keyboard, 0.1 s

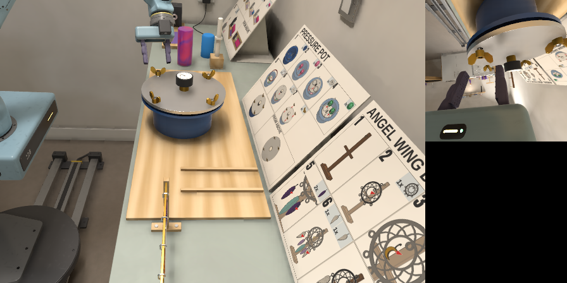R -98 381 870, 17 76 -62, 96 0 27, 51. Base. Camera 549, 5 60 79, 100 -8 0

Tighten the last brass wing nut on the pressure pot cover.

> r2 i2 q2
